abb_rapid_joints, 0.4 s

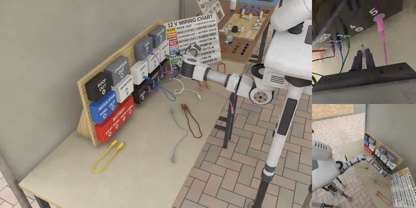R joints -5 97 104 86 117 99 108, 811 -242 66, 48 44 -76, 0 -86 -50, 12. Torso joints 648. Base. Camera 145 1166 1051, 39 -69 -61, -88 -46 -4
MoveAbsJ [-5.1,96.7,103.8,85.7,116.7,99.1,107.7], vmax, fine, tool0;
g_MoveTo 12.2;
Set_torso [648.1];
Set_base [0.0,0.0,0.0];

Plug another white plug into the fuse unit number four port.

MoveAbsJ [-5.1,95.6,102.9,84.6,118.1,99.4,108.8], vmax, fine, tool0;
g_MoveTo 0.4;
Set_torso [650.2];
